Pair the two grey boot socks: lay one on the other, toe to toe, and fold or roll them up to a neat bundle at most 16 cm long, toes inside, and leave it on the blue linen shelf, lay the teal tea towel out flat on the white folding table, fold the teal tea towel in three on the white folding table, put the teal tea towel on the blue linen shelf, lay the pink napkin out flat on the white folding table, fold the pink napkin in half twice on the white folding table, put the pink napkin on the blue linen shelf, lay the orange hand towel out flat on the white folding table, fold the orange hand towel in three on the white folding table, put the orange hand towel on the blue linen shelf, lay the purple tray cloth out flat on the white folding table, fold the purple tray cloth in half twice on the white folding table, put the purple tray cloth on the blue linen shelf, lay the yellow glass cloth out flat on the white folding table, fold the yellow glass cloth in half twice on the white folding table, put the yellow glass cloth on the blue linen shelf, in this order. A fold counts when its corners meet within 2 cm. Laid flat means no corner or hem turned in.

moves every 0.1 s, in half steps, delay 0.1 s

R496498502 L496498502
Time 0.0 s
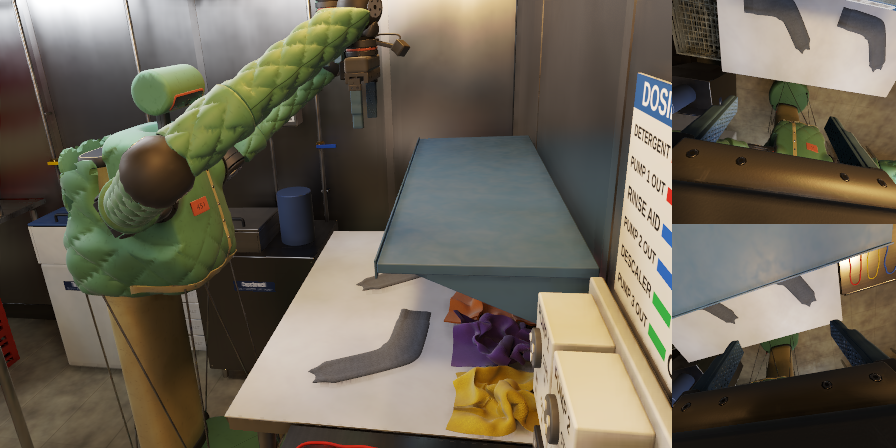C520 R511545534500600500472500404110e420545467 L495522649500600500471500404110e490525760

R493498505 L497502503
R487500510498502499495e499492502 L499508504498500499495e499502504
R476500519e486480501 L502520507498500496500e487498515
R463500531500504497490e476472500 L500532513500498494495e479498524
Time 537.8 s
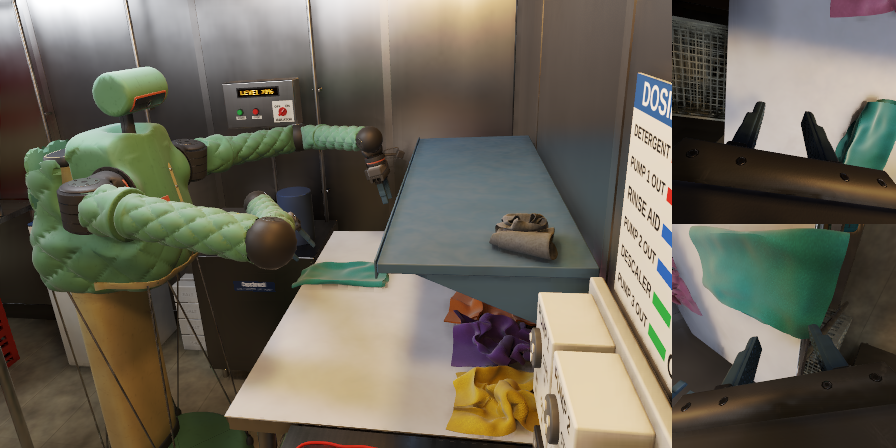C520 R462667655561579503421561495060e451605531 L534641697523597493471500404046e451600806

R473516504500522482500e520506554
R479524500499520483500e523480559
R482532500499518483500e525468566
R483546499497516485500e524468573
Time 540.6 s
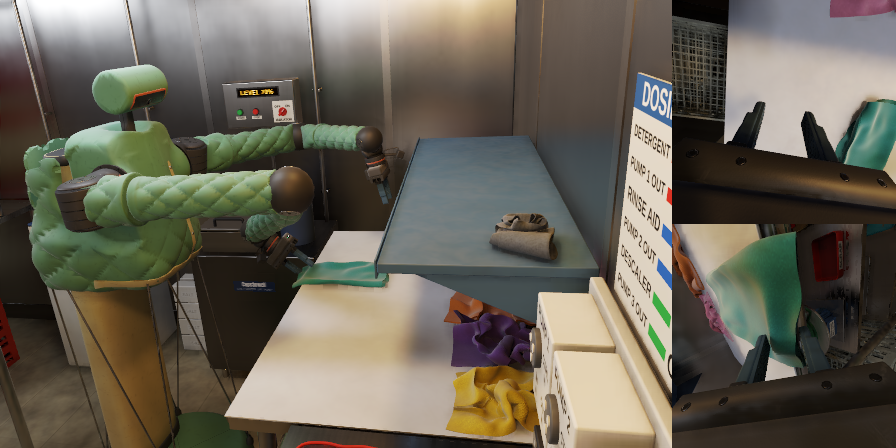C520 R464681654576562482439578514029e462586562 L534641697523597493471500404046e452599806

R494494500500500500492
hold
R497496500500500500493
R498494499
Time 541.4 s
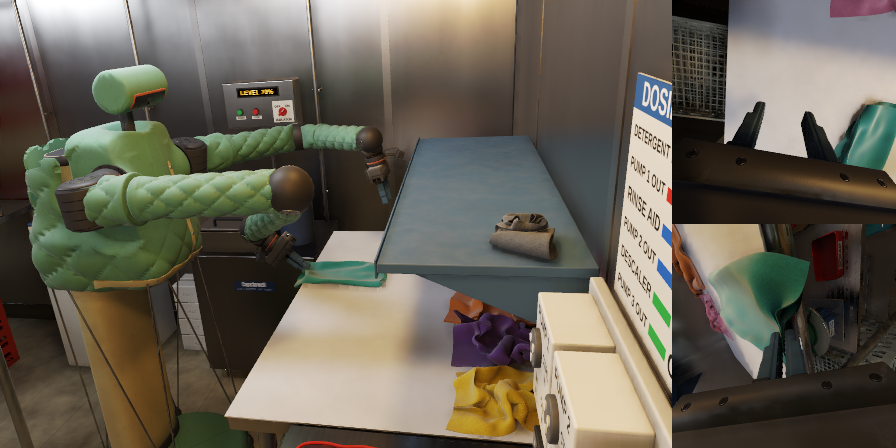C520 R463680654576562482439578514006e462585562 L534641697523597493471500404046e452599806

R496496499500500500497
R496498499500500500495
R496498499500500500495
R496500499501500498495
R496500499
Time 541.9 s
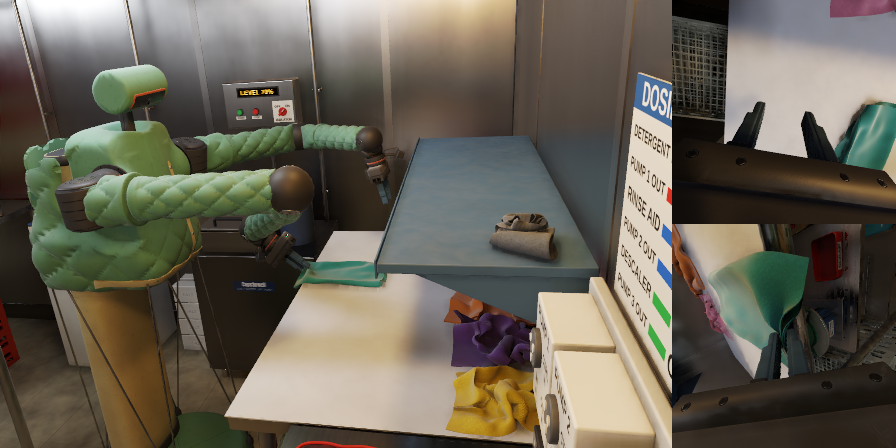C520 R463680654576563482439578514010e462585562 L534641697523597493471500404046e452599806

R496500499
hold
hold
R498500499499500502490
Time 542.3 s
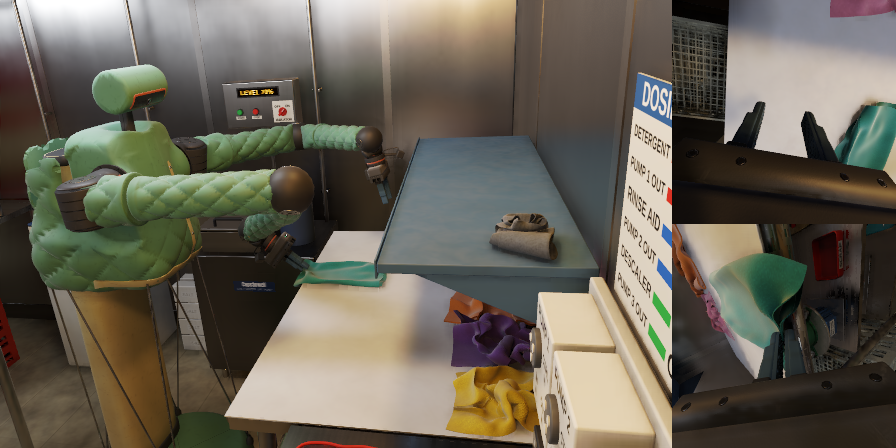C520 R463680654577562482440579514005e462586563 L534641697523597493471500404046e452599806

hold
hold
R496502499
hold
hold
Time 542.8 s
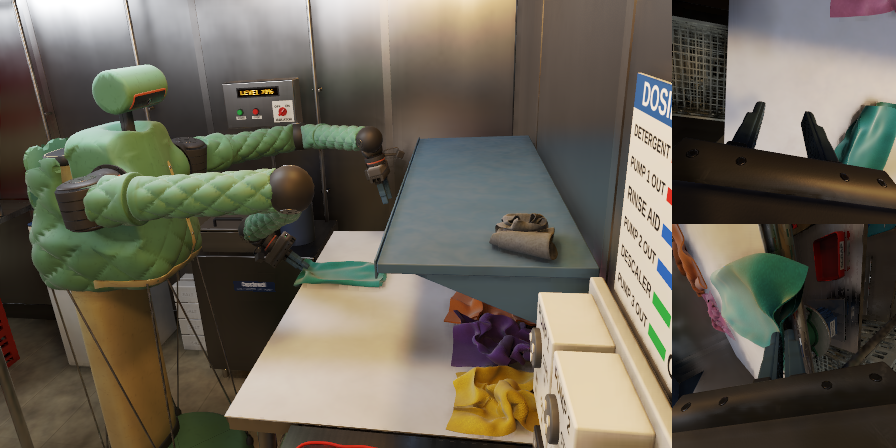C520 R463680654577561482440579513004e462585563 L534641697523597493471500404046e452599806

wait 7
R498498499
R500490497
R500484497502498501500
R503476497
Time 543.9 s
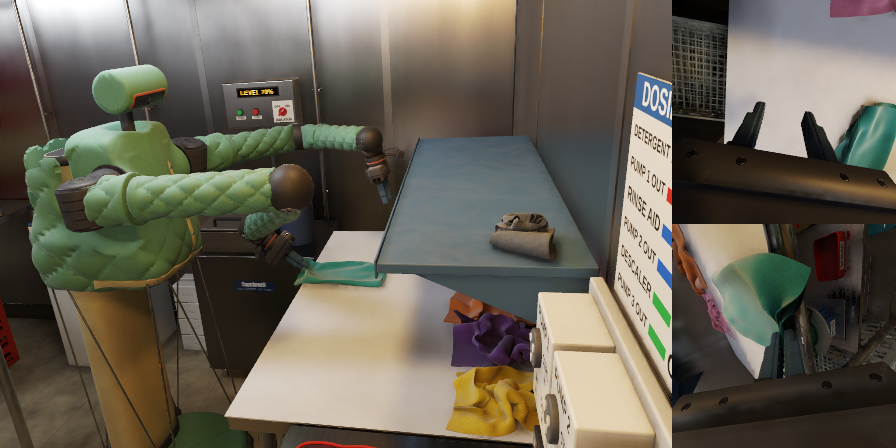C520 R463679654577562482440579513004e462585563 L534641697523597493471500404046e452599806

R505468497502500501500
R505464497
R510460495
R514456493502500501500
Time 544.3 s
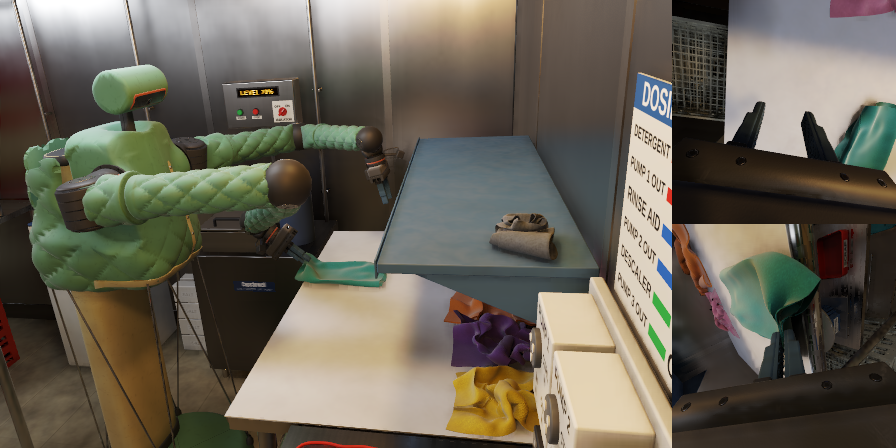C520 R465672653576563483439578514004e461580559 L534641697523597493471500404046e452599806

R518452491502500504500
R521446491502500504500e486458470
R519446493502500504500
R518452491500500506500
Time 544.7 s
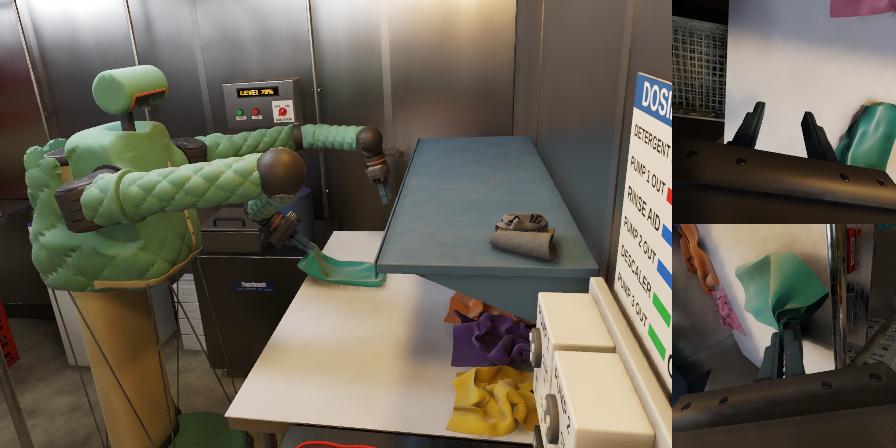C520 R469662652574565484437576515004e458572553 L534641697523597493471500404046e451599806

R514464493
R511474493500500503500
R505486497
hold
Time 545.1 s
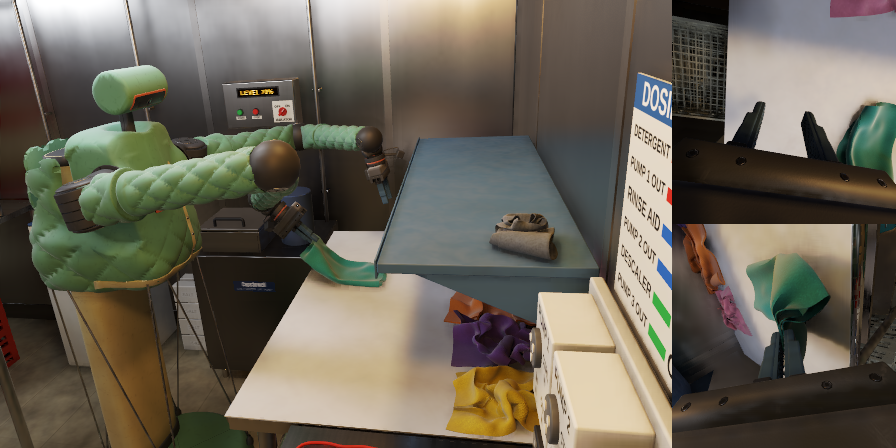C520 R473655651572567484434574515004e456567548 L534641697523597493471500404046e451599806

hold
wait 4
R496496499
R496488499 L497488497
R497478500e500484497 L497478497e505486494
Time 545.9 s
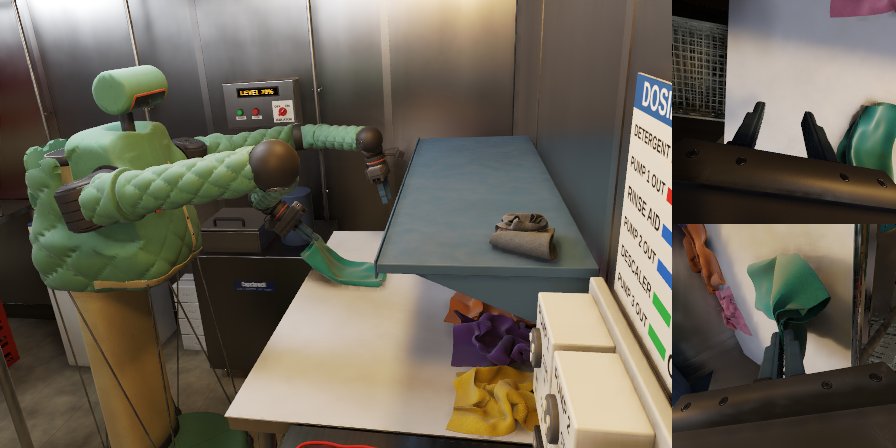C520 R473655651572567484434574515004e456566548 L534641697523597493471500404046e451599806

R498468499e500472497 L497466497e505474494
R497458497e500468497 L496456499e505470494
R496454499e501468496 L496454499e505470494
R497452500e501462498 L497452497e505464494
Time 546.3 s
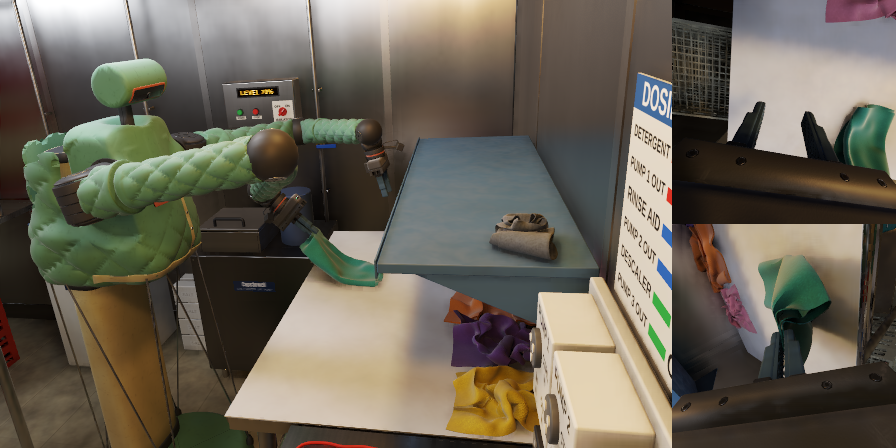C520 R473648651572567484434574515004e455560548 L534633697524597493471500404046e452594806

R498454499e500460497 L498452499e507462495
R498460499e500468497 L498458499e507466495
R496468499e501476498 L496468499e505474494
R496466499e501474498 L496468499e505474494
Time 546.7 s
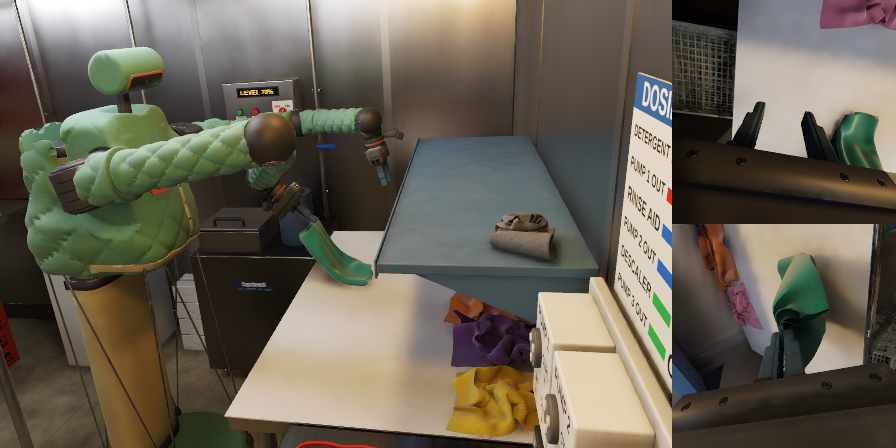C520 R473639651572568484434574515004e455551548 L534625697523597493471500404046e452586806

R496466499e501474498 L497466497e505474494
R498468499e501474498 L497466497e505474494
R498466499e501472498 L497464497e505474494
R496466499e501474498 L496466499e505472494
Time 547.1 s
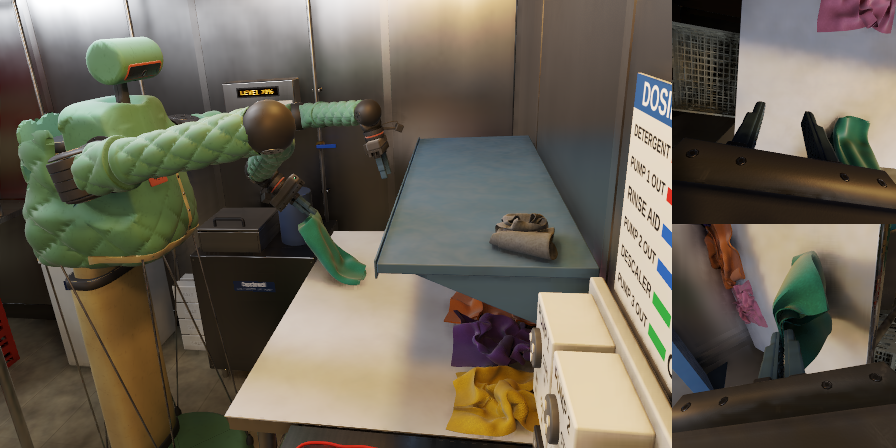C520 R473632651572567484434574515004e455545548 L534618697523597493471500404046e452579806

R496466499e501474498 L496466499e505472494
R496466499e501474498 L498464499e505474494
R498462499e501472498 L498462499e506472492
R498464499e501470498 L497462497e505470494
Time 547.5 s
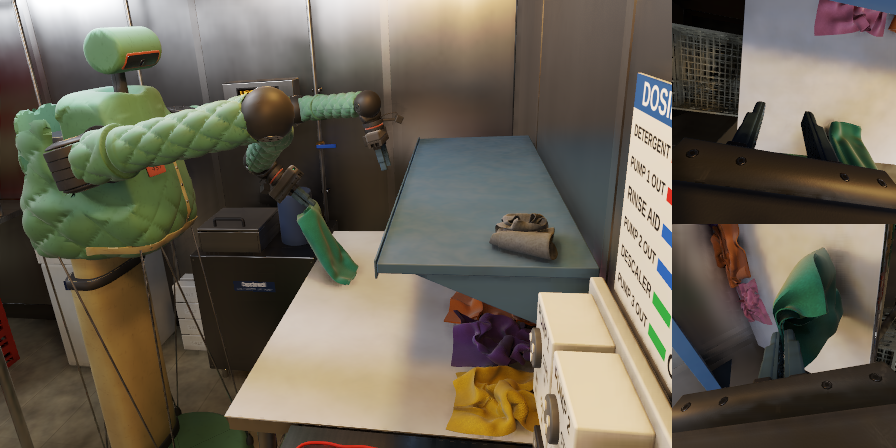C520 R473625651572567484434574515004e455538548 L534611697523597493471500404046e452572806

R496462499e501470498 L497462497e505468494
R496462499e501470498 L496460499e505468494
R496460499e501466498 L496458499e505468494
R496462499e501468498 L496460499e505468494
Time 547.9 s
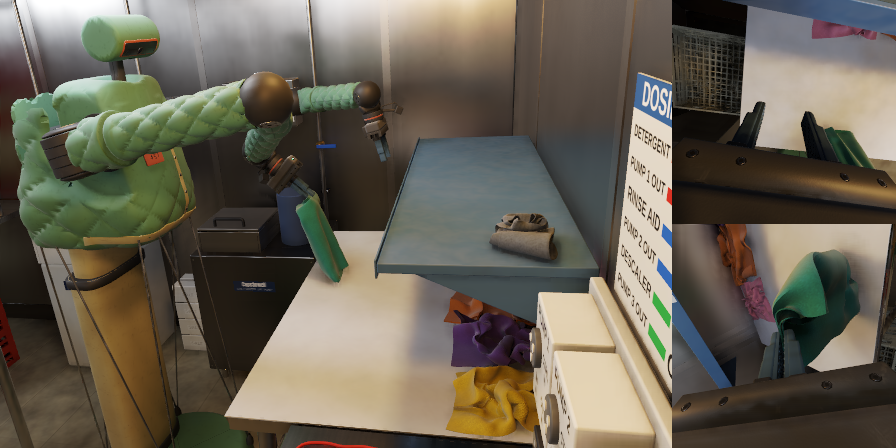C520 R473618651572567484434574515004e455530548 L534603697523597493471500404046e452564806

R496464499e501472498 L497464497e508470494
R498464499e501472498 L497462497e505472494
R498460499e501466498 L497460497e505470494
R497462497e501468498 L497462497e505466494
